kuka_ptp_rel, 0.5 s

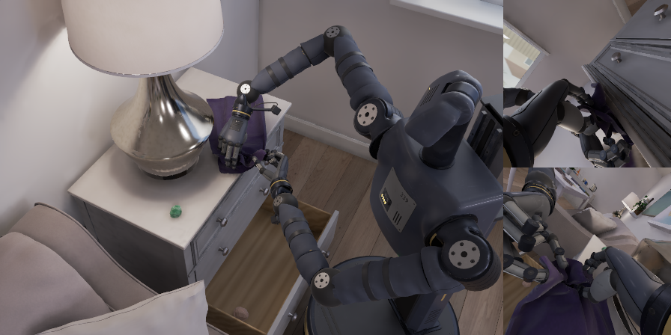R joints 41 98 -67 100 -22 43 83, 418 -430 762, 21 21 -95, 54 79 29, 32, tips 15 23 124, 23 70 125, 6 70 125, -10 40 66, -21 39 60. L joints 55 -16 -98 71 12 6 -55, 340 -413 773, 50 -86 5, 85 50 18, 20, tips 15 -29 124, 24 -64 126, 7 -65 125, -10 -41 61, -22 -40 55. Torso joints 532. Camera 692 661 2007, -19 -63 -75, -96 28 1

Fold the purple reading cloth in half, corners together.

R: GRIP(36.3)
L: GRIP(44.6)
L: SET_thumb({thumb_x -0.2, thumb_y -0.5, thumb_z 0.1})
L: SET_index({index_x 0.6, index_y -1.0, index_z 0.0})
L: SET_middle({middle_x 0.0, middle_y -5.1, middle_z 0.1})
L: SET_ring({ring_x 0.1, ring_y 0.7, ring_z 1.4})
L: SET_little({little_x -0.2, little_y -0.4, little_z 2.9})
